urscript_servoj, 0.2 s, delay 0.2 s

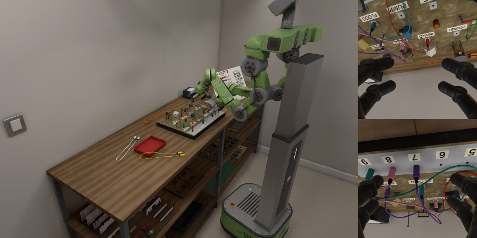R joints -48 -32 61 73 3 -94 -18, 444 47 97, 56 0 -83, -5 100 -3, 90, tips 18 -53 146, 18 52 147, -18 52 147, -18 -66 142. L joints 6 -23 44 112 52 -123 -58, 498 201 226, 56 -10 -82, 17 99 0, 60, tips 18 38 139, 18 -38 138, -18 -38 139, -18 38 139. Torso joints 823. Base. Camera -598 1426 921, 64 -61 -47, -69 -72 0
servoj([-0.8294, -0.5584, 1.0672, 1.2747, 0.0601, -1.6412, -0.3070]) # right
rq_move(73) # right
set_thumb([0.018, -0.053, 0.146]) # right
set_index([0.018, 0.052, 0.147]) # right
set_middle([-0.018, 0.052, 0.147]) # right
set_ring([-0.018, -0.066, 0.142]) # right
servoj([0.0983, -0.3984, 0.7753, 1.9478, 0.9005, -2.1514, -1.0186]) # left
rq_move(133) # left
set_thumb([0.018, 0.038, 0.139]) # left
set_index([0.018, -0.038, 0.138]) # left
set_middle([-0.018, -0.038, 0.139]) # left
set_ring([-0.018, 0.038, 0.139]) # left
set_torso([0.823])
set_base([0.000, 0.000, 0.0000])

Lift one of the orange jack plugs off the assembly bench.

servoj([-0.8595, -0.6522, 1.1942, 1.3710, 0.1415, -1.8221, -0.2553]) # right
rq_move(71) # right
set_index([0.018, 0.053, 0.147]) # right
set_ring([-0.018, -0.054, 0.146]) # right
servoj([0.0975, -0.3970, 0.7743, 1.9466, 0.8991, -2.1505, -1.0187]) # left
set_middle([-0.018, -0.039, 0.138]) # left
set_ring([-0.018, 0.038, 0.138]) # left
